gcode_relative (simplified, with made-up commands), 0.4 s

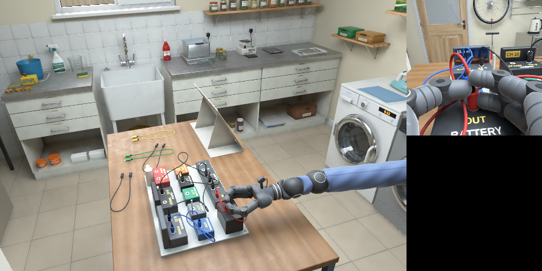R 610 -663 114, 98 -19 -10, -20 -98 -9, 1, tips 0 -15 159, 15 3 160, -15 14 161. Base. Camera 970 71 871, -31 -81 -50, -92 38 -3

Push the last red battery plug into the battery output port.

G91 G1 X-7.1 Y1.5 Z9.6 A0.0 B0.0 C0.0 S19.1
M100 (thumb) 0.0 -20.7 7.5
M100 (index) 0.0 27.2 5.9
M100 (middle) 0.0 17.6 5.5
